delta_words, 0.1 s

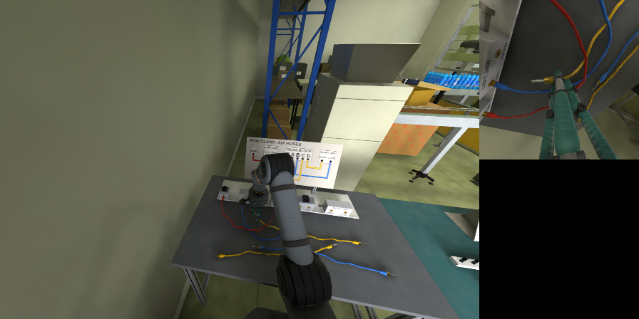R 94 786 551, 0 100 0, 90 0 -44, 18. Base. Camera 856, 0 58 81, 100 0 0

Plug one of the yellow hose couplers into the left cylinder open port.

R left 7 up 1 away 10 cw 15 close 7
